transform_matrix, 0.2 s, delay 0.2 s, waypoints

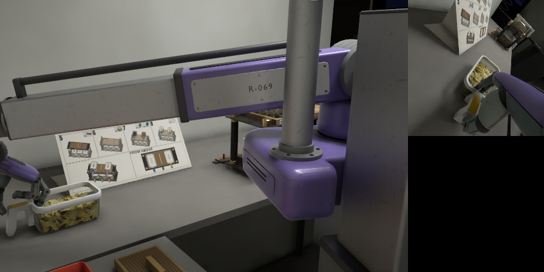R 260 703 869, -5 11 -99, 43 -89 -11, 60, tips 15 11 122, 23 87 123, 6 85 123, -8 31 79, -18 32 70. Base. Camera -647 466 1274, 94 -20 -27, -21 -98 0
matrix: 0.899 0.435 -0.046 0.260 0.437 -0.893 0.105 0.703 0.005 -0.115 -0.993 0.869; gripper: 0.060; thumb: 0.015 0.011 0.122; index: 0.023 0.087 0.123; middle: 0.006 0.085 0.123; ring: -0.008 0.031 0.079; little: -0.018 0.032 0.070
base: 0.000 0.000 0.000

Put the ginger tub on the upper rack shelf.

matrix: 0.905 0.423 -0.041 0.260 0.425 -0.899 0.101 0.703 0.006 -0.109 -0.994 0.865; gripper: 0.052; thumb: 0.015 0.012 0.122; index: 0.023 0.080 0.123; middle: 0.007 0.081 0.123; ring: -0.008 0.031 0.078; little: -0.017 0.032 0.070
